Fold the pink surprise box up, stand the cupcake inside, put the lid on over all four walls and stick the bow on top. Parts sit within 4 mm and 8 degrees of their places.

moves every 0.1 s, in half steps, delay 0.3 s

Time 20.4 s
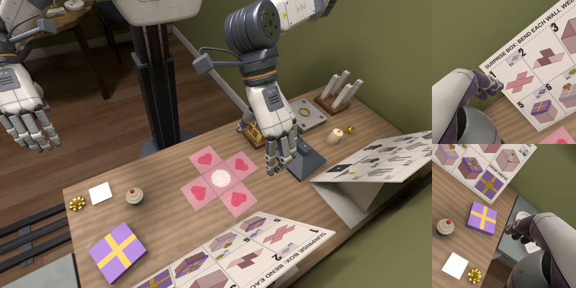C553 R408599332500600500550500413096t515488623i521606624m504606625r487607622l472604602e349595405 L524589315500600500450500586096t515512623i521394624m504394625r487393622l472396602e563543402

hold
Lt507496501i500497499m500499500
Lt537474501i501491496m500491499r500496499
Lt557443487i503475486m500478495r499487495l497496497
Lt548419466i505470479m500462483r497472485l494491493
Lt508414454i504473478m500466480r496470480l490484486
Lt485441465i503485485m501479484r496480485l491484485
Li501495495m501492492r498491492l495493493
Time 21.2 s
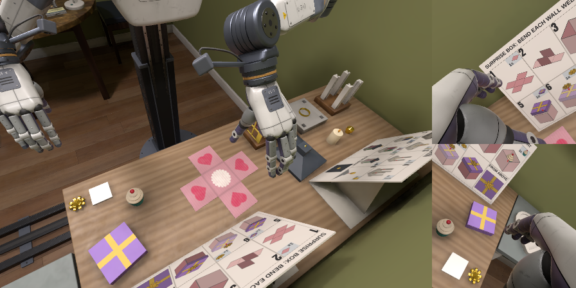C553 R408599332500600500550500413096t515488623i521606624m504606625r487607622l472604602e349595405 L524589315500600500450500586088t554486623i522384620m504382624r487387620l471395602e563543402

Lt488492497i499501501m500499499l498498497
Lt495506506i493524518m499521514r500508507l499502501
Lt493521512i491558527m499574519r503555521l502524513
Lt484535511i493577518m501600484r506593498l510562506
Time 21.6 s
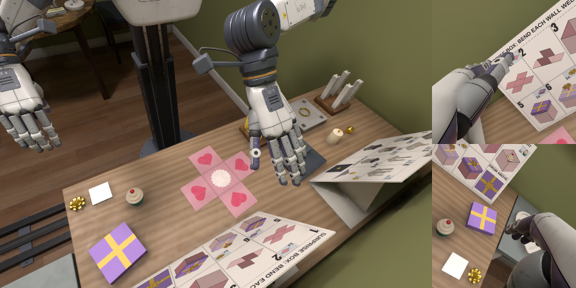C553 R408599332500600500550500413096t515488623i521606624m504606625r487607622l472604602e349595405 L523589315500600500450500586031t563401576i526360602m505348603r483357600l462380589e563543402

Lt472542500i497559504m503576455r507585457l515573475
Lt473535493m502531456r504543450l512549458
Lt482522495i500507499l507515468
Lt493509496i500502499m500501494r500502492l503501488
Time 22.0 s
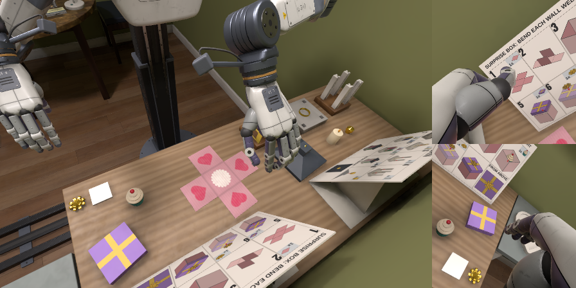C553 R408599332500600500550500413096t515488623i521606624m504606625r487607622l472604602e349595405 L523589315500600500450500586000t550419588i516417629m504425619r486417619l466414606e563543402

Lt495502497i501504499r500500496l501500495
Rm500498500 Lt497502498r500499497l500499496
Ri498500500m500481499r500489501l500498501
Ri496500500m500456485r500458494l502476507
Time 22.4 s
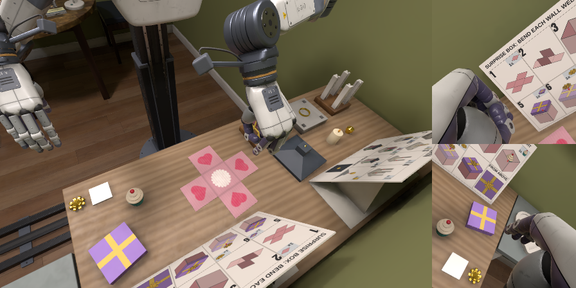C553 R408599332500600500550500413096t515488623i521606624m504606625r487607622l472604602e349595405 L523589315500600500450500586000t524454583i517449625m506456575r490461569l478462564e563543402

Ri495500500m502446462r502437467l506446496
Rm502461457r503451448l507440468
Ri498500500m502484471l504464455
Rl501491466
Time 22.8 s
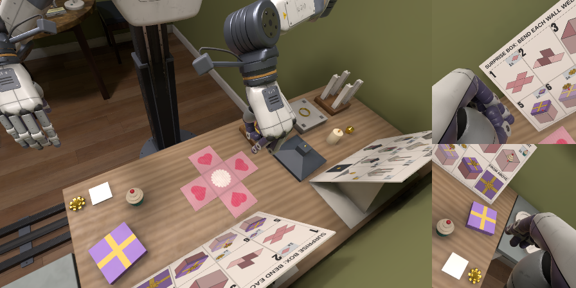C553 R408599332500600500550500413090t515488623i519605624m504582622r487588622l472596606e349595405 L524589315500600500450500586000t521456581i518452625m506456574r490460566l477461560e563543402

Rm500499494l500501485
Rt500501500i500499500m500500495r500501495l501501494
R509502492t500512501i500489501 L502504506500504500500
R521504481t500515501i500487501 L503510519500510500500
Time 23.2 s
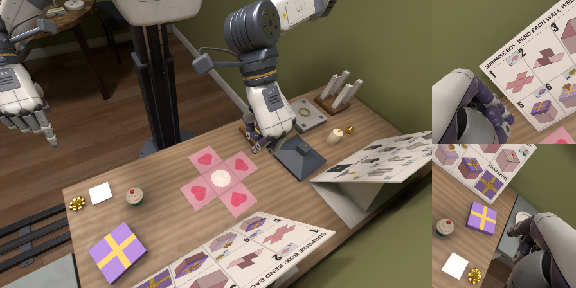C553 R408599332500600500550500413071t515488623i515605624m506543579r490539571l478538565e349595405 L523589315500600500450500586000t521456581i518452625m506456574r490460566l478461560e563543402

R541508464500498500500t500513498i500485494 L509522535500518500500
R560512449t500511492i500486486 L514532546500526500500
R578516440500498500500t501512484i501488484 L516544554500534500500
R590520436500498500500t501510486i501490490 L516552561500540500500
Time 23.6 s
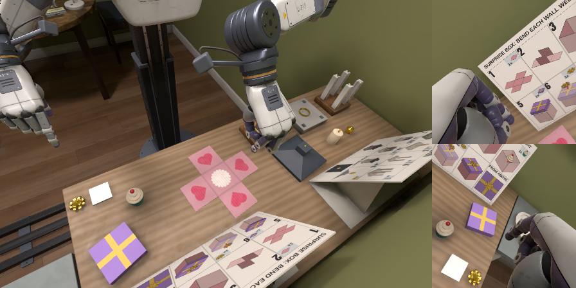C553 R409600331500600500550500413056t515498624i515595625m506543574r490540566l479539559e349595402 L524590316500600500452500588000t521456581i518452625m506456574r490460566l478461560e565544403

R601524436t500511490i501490496e556510399 L517558566501542502500
R609524440499498498500t501511496i501491499 L517558566501542502500
R615528449499496498500t501506499 L516558564500542500500e539516570
R613532454t500502500 L515562562500542500500
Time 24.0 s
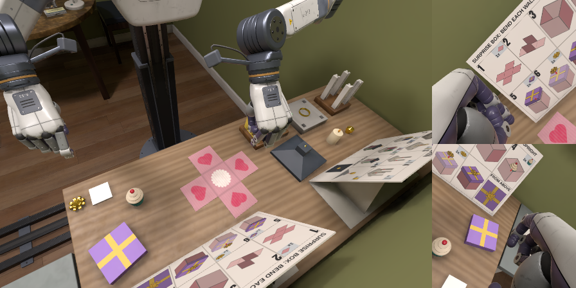C553 R423603320500600501551501414031t517514610i516577609m506543574r490540566l479539559e353593384 L526598326501600500472501596000t521456581i518452625m506456574r490460566l478461560e574548414

R615536463 L512566559500542500500
R622536470497498499500 L509572554501542502500
R626536480499496498500t500501499i500497499 L509576549501542502500
R621534488499496498500t501506498i501492497m500500498r500500498l500500498 L511578543499540503500e511510536
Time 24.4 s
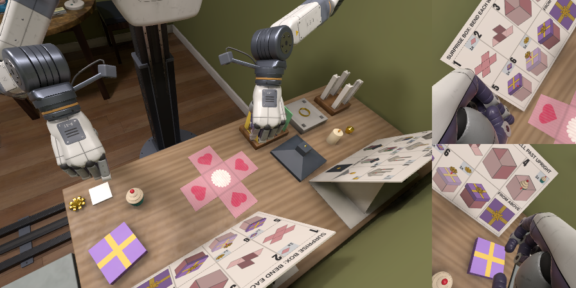C553 R444608309500600501553501415017t517523607i517568608m506543574r490540566l479539559e368597368 L529609339501600500500500600000t521456581i518452625m506456574r490460566l478461560e582552428

R617536493t500502499i500498499m500501500r500500499l499500500 L511580538498540501500
R615540496499498498500t500501501i499503501m500500501r500500501l500500501 L505582533500542500500
R613546497r500500501 L503584527500542500500
R614552502500496500500 L503588522500542500500
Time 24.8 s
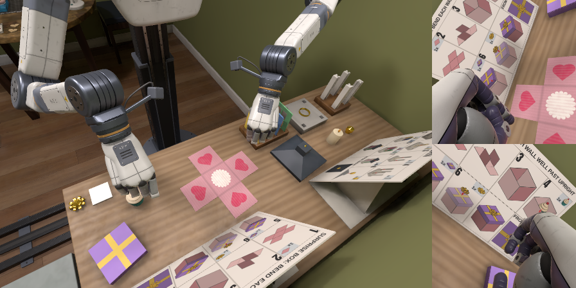C553 R468615304500600501555500416014t517525606i518565607m506543573r490540566l479539559e389602360 L531624349500600500529500596000t521456581i518452625m506456574r490460566l478461560e585555437

R613556507i500501500 L504590517500540500500
R610560511499496498500 L500590512500542500500
R606566516e574494507 L497584509500538500500
R602572517499498498500e568488501 L494572506500534500500
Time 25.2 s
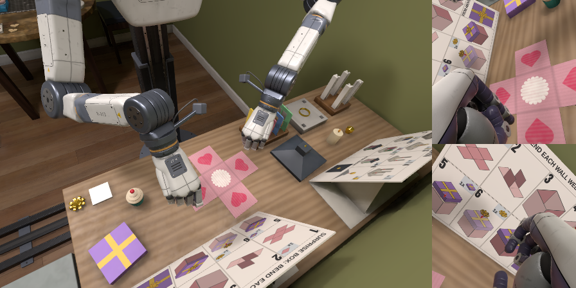C553 R490624303500600501556501417014t517526607i517568608m506543574r490540566l479539560e407604359 L532641354500600500554500584000t521456581i518452625m506456574r490460566l478461560e584558437

R595580517499498498500 L495556503499528498500
R585588516 L497542499497520499500
R569586517499498498500 L500524500498512501500
R550582518 L501512502
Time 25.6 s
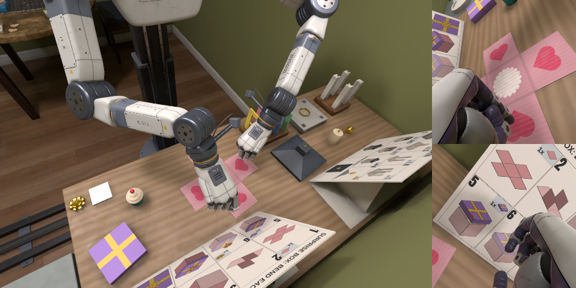C553 R511637306500600500557500418014t517526607i517568607m506543574r490540566l479539560e423603359 L532657356500600501574500567000t521456581i518452625m506456574r490460566l478461560e580567434

R530570514499498498500
R516556506
R507536503
R503516501
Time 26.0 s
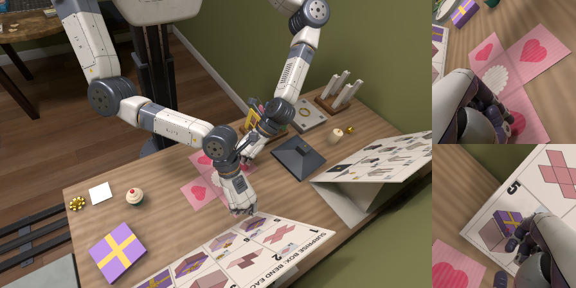C553 R525653308500600500559500419014t517526607i517568607m506543574r490540566l479539560e435602363 L532663356499600500580501560000t521456581i518452625m506456574r490460566l478461560e577572433

hold
hold
hold
L502508499
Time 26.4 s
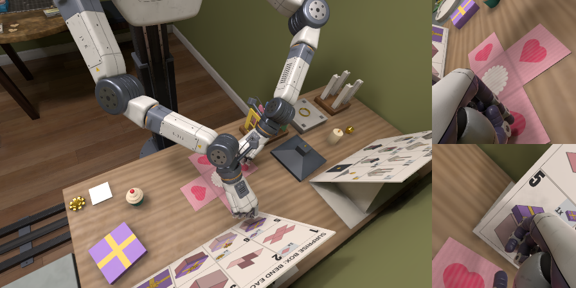C553 R528661309500600499559500419014t517526607i517568607m506543574r490540566l479539560e439602365 L532663356500600500580501560000t521456581i518452625m506456574r490460566l478461560e577572433

L502516499
L499520498
L497514499
L499510498
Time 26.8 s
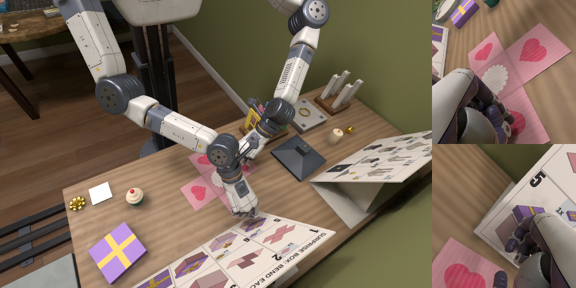C553 R528661309500600499559499419014t517526607i517568607m506543574r490540566l479539560e439602365 L532664356500600500580501560000t521456581i518452625m506456574r490460566l478461560e577573433

L500508500
L500506500
Li499499500
hold
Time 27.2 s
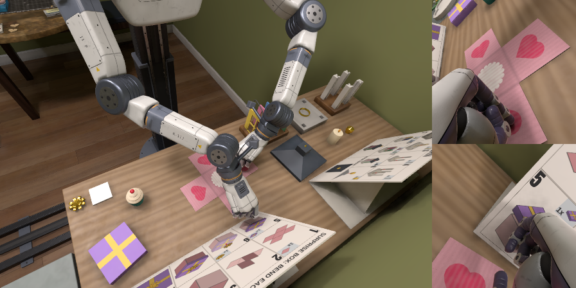C553 R528661309500600499559499419014t517526607i517568607m506543574r490540566l479539560e439602365 L531667356499600500580501560000t521456581i518453624m506456574r490460566l478461560e575575433

Li499498501
hold
L501504504i499497501
L499506506i499497501
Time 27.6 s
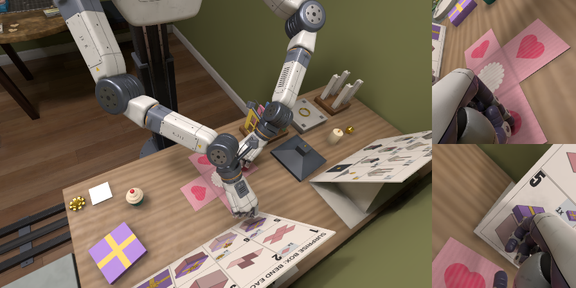C553 R528661309500600499559499419014t517526607i517568607m506543574r490540566l479539560e439602365 L531667356499600500580501560000t521456581i518454624m506456574r490460566l478461560e575575433

L497506509e503494498
L492506513i499497501
L488506518
L485506522
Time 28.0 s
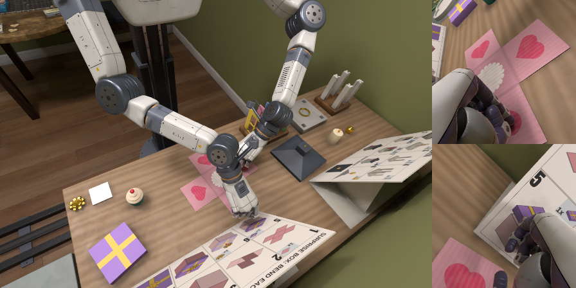C553 R528661309500600499559499419014t517526607i517568607m506543574r490540566l479539560e439602365 L531667356499600499580501560000t521456581i517453624m506456574r490460566l478461560e575575433

L487506520i499496501
L489506519
L489506517
L493506514i499496501
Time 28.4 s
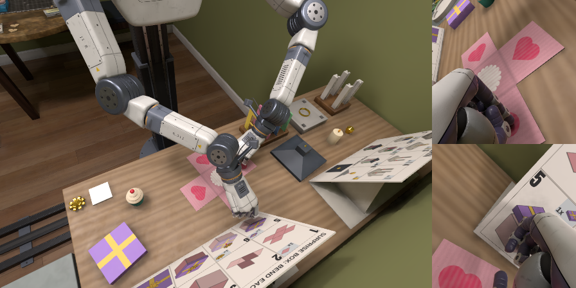C553 R528661309500600499559499419014t517526607i517568607m506543574r490540566l479539560e439602365 L529667359499600499580501560000t521456581i517453624m506456574r490460566l478461560e576574433

L495506511
hold
Li499495502
hold
